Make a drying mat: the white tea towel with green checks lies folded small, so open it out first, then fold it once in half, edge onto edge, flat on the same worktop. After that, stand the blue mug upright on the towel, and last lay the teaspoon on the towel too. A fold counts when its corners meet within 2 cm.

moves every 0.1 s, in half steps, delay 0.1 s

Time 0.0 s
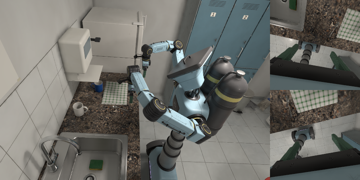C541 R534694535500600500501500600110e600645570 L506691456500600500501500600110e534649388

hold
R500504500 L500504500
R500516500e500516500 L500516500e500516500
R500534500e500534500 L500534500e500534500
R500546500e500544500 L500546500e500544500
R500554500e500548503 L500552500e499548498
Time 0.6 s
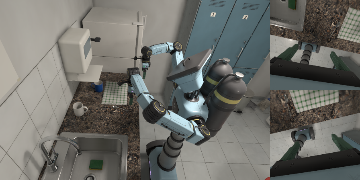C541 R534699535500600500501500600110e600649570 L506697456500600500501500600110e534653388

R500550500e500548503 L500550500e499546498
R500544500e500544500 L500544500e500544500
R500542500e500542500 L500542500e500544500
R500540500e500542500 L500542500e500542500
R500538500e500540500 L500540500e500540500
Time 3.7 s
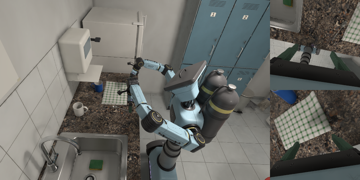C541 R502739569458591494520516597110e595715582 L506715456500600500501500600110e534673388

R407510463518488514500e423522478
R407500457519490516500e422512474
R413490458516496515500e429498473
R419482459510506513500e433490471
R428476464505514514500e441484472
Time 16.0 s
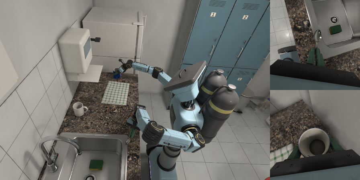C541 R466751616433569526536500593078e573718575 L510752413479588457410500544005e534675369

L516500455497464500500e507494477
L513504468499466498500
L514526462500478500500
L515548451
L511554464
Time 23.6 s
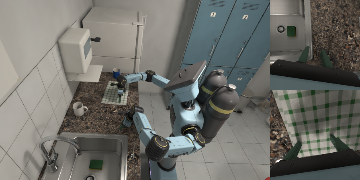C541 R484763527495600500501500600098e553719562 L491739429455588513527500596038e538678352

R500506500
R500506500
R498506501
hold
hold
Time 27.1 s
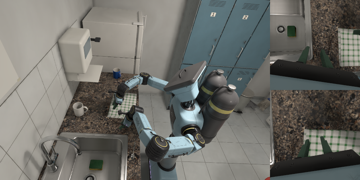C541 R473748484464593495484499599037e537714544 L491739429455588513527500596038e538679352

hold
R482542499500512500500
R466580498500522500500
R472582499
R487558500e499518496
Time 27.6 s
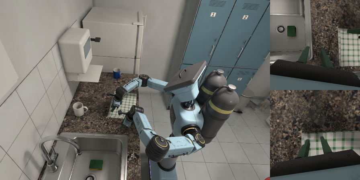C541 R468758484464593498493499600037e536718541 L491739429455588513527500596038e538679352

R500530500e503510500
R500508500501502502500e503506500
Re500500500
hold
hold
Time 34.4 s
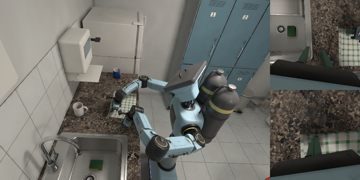C541 R467763483463593498494500600001e536721541 L491739429455588513527500596038e538679352

hold
hold
hold
R500506500
R502512499
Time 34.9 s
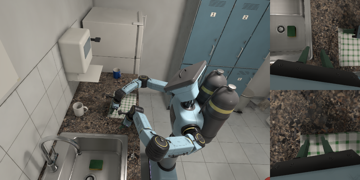C541 R467762483463593498494500600041e536720540 L491739429455588513527500596038e538679352

R500510500
R500504500
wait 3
R500506500
hold
hold
R500508500
hold
hold
R500508500500500500490
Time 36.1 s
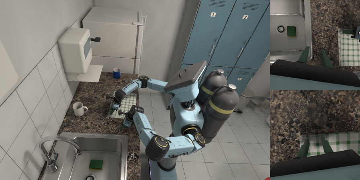C541 R467763483463593498494500600041e536721540 L491739429455588513527500596038e538679352

R500506500500500500490
R498506501502500499490
R498508501502500499490
R500508500500500500490
R501506502500500500490
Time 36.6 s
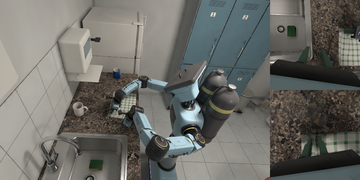C541 R467763483463593498494500600022e536721540 L491739429455588513527500596038e538679352

R500506503500500500492
R498506501502500499494
hold
hold
R500506500
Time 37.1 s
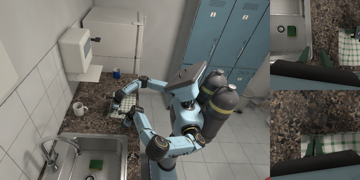C541 R467763483463593498494500600005e536721540 L491739429455588513527500596038e538679352

hold
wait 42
R512466503
R522430506
R515442504498502501495
R507482500
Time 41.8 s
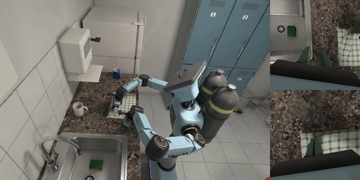C541 R470754484462593498495500600003e537717542 L491739429455588513527500596038e538679352

R500500500500500500500
hold
hold
hold
hold
R540498503
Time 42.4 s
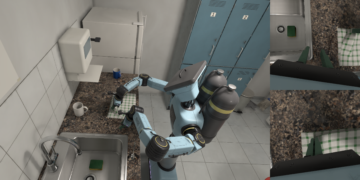C541 R470754484462593498495500600002e537717542 L491739429455588513527500596038e538679352

R579496505
R593506507e532498549
R590518507e530506540
R574526504e525512529
R556524501
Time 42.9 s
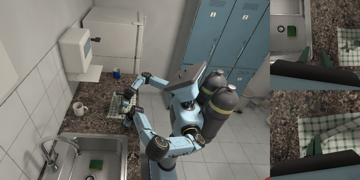C541 R490756485462592498494500600002e544718553 L491738429455588513527500596038e538678352

R531518501
hold
R503502500
R502500499
hold
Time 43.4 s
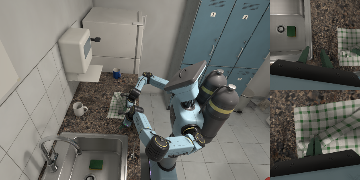C541 R496759486462593498495500600002e546719554 L491739429455588513527500596038e538678352

hold
hold
R500500500500500500539
hold
hold
hold
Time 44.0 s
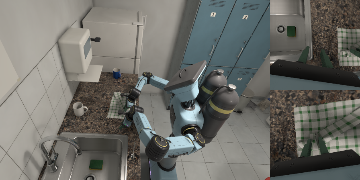C541 R496759486462593498495500600039e546719554 L491739429455588513527500596038e538678352

hold
hold
R500494500
R494466499
R486438498
R461446495500504500500
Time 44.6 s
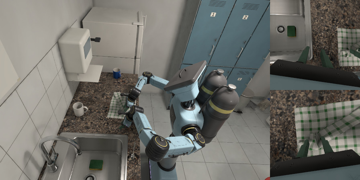C541 R496756486462593498495500600041e545718554 L491739429455588513527500596038e538678352

R435474494500506500500
R423494491500506500500
R424500492500508500500
R441502495
R459502496501504502500
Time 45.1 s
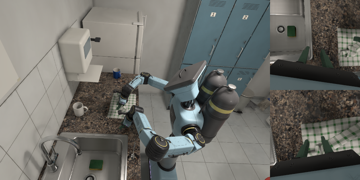C541 R478748484463593500500500600041e537715544 L491739429455588513527500596038e538678352

R478502497
hold
hold
hold
R476538491498506501500e492506486
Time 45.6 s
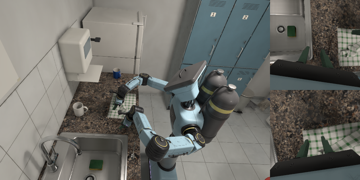C541 R474749483463593501501499600041e536715542 L491739429455588513527500596038e538678352

R454572482500510500500e485524466 Le502498499
R463574488500508500500
R484556495
R498532501
R500510500
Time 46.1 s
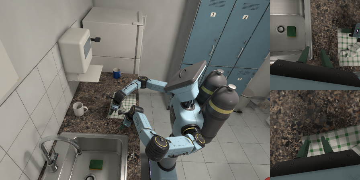C541 R467763481463593503507500600041e534720537 L491739429455588513527500596038e538678352

hold
hold
R500504500
hold
hold
R500506500
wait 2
R499506498502500499490
R499506498502500499490
R500506500502500499490
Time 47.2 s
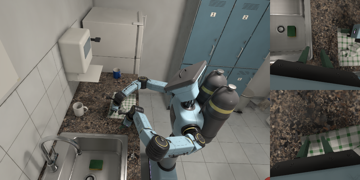C541 R467764480462593502507500600038e534721537 L491739429455588513527500596038e538678352

R500506503502500499490
R500506503500500500490
R500506503500500500490
R500506503502500499490
R501506502502500499493
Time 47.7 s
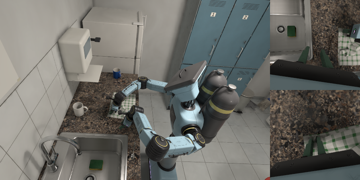C541 R467764480462592502507500600014e534721537 L491739429455588513527500596038e538678352

R501508502500500497495
hold
hold
hold
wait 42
R501466512506490498500 L494502515500502500503
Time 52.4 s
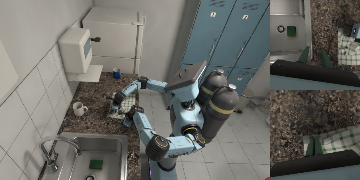C541 R467764480462593502506500600004e534721536 L491739429455588513527500596038e538678352

R501428524510480497500 L490506530
R500422540509476498500 L487510542
R504444552510476497500 L483510548
R505464559514474499500 L482510546500498497500
R506474561514472499500 L484510542
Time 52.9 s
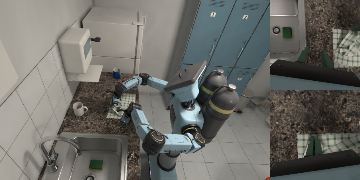C541 R467749490463593503487491599003e536714541 L487741438455588513528500596041e534679360

R506472571516470498500 L482512546
R506470581517470500500e532478546 L479514556499500498500e492510529
R507472582517470500500e536478548 L476514561e485512566
R508470584516470498500 L477514563499498498500
R507468585516470498500 L477514563
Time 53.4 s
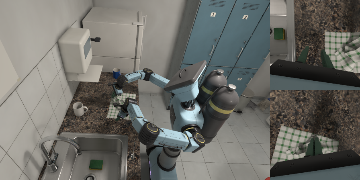C541 R469741510462592507460477589003e544709553 L482744452457590512527500596041e530683375

R507470585517470500500 L477516560499500498500
R508470584517470500500 L477514560499500498500
R508470584514470499500 L477514560
R506474571512474499500 L480512550502500499500
R504480555512480499500 L485510539
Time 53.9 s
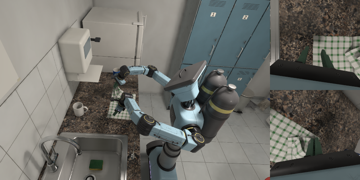C541 R471733533460591509437466570003e554706563 L476748469459591511526500597041e528689394

R502488529507488500500 L491504522
R500496510503496500500
hold
hold
L498500501
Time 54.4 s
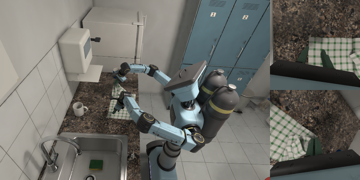C541 R472731539459591510432463563003e557705565 L474749472459591511526500597041e529692400

R500500500
hold
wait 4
L477520510500496500500
L457540520500494500500
L458550521
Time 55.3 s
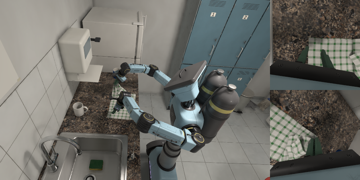C541 R472731538459591510432463563003e557705565 L472750473459591511525499597041e529693402

L468550517498498501500
L483544508
L495532504
L497518500
hold
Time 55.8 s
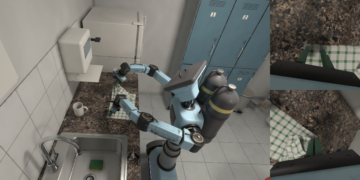C541 R472731539459591510432463563003e557705565 L465763477459591509523500597041e530704411

hold
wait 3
L500502500
L498504501
L498506501
hold
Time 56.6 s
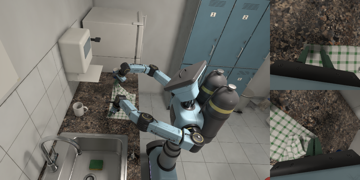C541 R472731539459591510432463563003e557705565 L465764477459591509523500597041e530704411

hold
L500504500502500499490
L500504500502500499490
L498504501500500500490
L500504503500500500490
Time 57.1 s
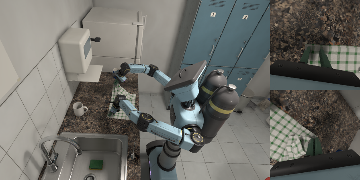C541 R472731538459591510432463563003e557705565 L464764477459591510523500597028e530704411

L501504502500500500490
L500504500500500500490
L500504500500500500490
L501506502502500499494
hold
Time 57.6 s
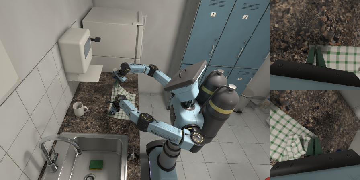C541 R472731539459591510432463563003e557705565 L464764477458590510522500597004e530704411

L501504502499500498495
hold
hold
hold
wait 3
L512470489502502503500
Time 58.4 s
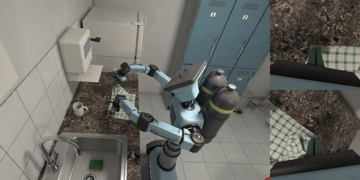C541 R472731539459591510432463563003e557705565 L464764477459591509522500598002e530705412

L522434479504504509500
L524414472503504510500
L523420475502504509500
L515450486502502506500
hold
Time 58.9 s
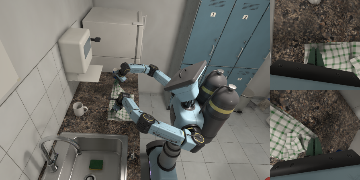C541 R472731539459591510432463563003e557705565 L469748472452587513525500597002e529691399

L500498500
hold
hold
hold
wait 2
R510466520510492503500 L510460483501500504500
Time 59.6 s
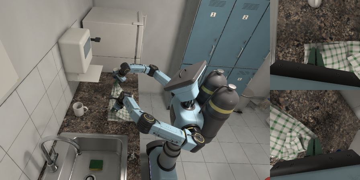C541 R472731539459591510432463563003e557705565 L470746471452587513525499597002e529690398

R519434538520484507500 L517418467502500509500
R524420542524480509500 L521400459503500510500
R523420543526480508500e529472515 L521402459503500510500
R519422546523480507500e528472514 L520406460503500510500
R521422542523480507500e527478512 L519406463503500510500
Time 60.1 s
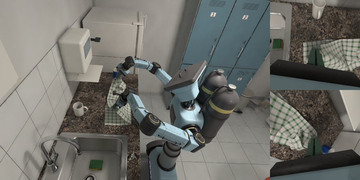C541 R477711550450584520426446541003e564699569 L475721461443581516526499597002e533675383

R523422543526480508500e527482512 L520402460503498510500
R521422542526480508500e522480509 L521404462503500510500
R522420539523482507500 L522402463501500512500
R525418536523484507500 L525404466501500512500
R528418534522488506500 L530404470503500510500
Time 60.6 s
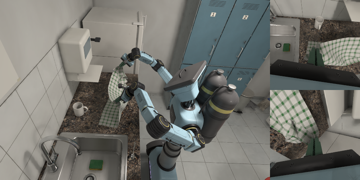C541 R483691560440575528426435516003e569695571 L481697452436575517525500597002e540665374

R531416531520492503500 L531402471502500509500e539460473
R533416527520494503500 L532404473502500509500e540460480
R533414527520494503500 L535402473502498509500
R535416526522492503500 L538404474503498510500
R539416525524490505500 L541406474503500510500
